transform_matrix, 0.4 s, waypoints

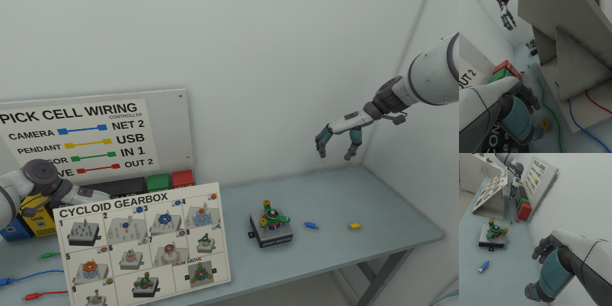R 575 -664 1103, 0 0 -100, 70 71 0, 60, tips 21 18 153, 34 98 154, 9 98 154. L 760 133 927, -1 0 -100, 11 99 0, 36, tips 21 -30 153, 34 -86 155, 9 -87 155. Base. Camera 129 -38 1552, 75 -35 -56, -42 -91 0
right matrix: -0.712 0.702 0.000 0.575 0.702 0.712 -0.001 -0.664 -0.001 -0.001 -1.000 1.103; gripper: 0.060; thumb: 0.021 0.018 0.153; index: 0.034 0.098 0.154; middle: 0.009 0.098 0.154
left matrix: -0.994 0.110 -0.007 0.760 0.110 0.994 0.000 0.133 0.007 0.000 -1.000 0.927; gripper: 0.036; thumb: 0.021 -0.030 0.153; index: 0.034 -0.086 0.155; middle: 0.009 -0.087 0.155
base: 0.000 0.000 0.000

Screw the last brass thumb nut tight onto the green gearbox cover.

right matrix: -0.712 0.702 0.001 0.575 0.702 0.712 -0.001 -0.664 -0.002 0.000 -1.000 1.104; gripper: 0.059; index: 0.034 0.098 0.155
left matrix: -0.994 0.110 -0.004 0.759 0.110 0.994 0.000 0.136 0.004 0.000 -1.000 0.882; thumb: 0.022 -0.030 0.154; middle: 0.009 -0.086 0.154
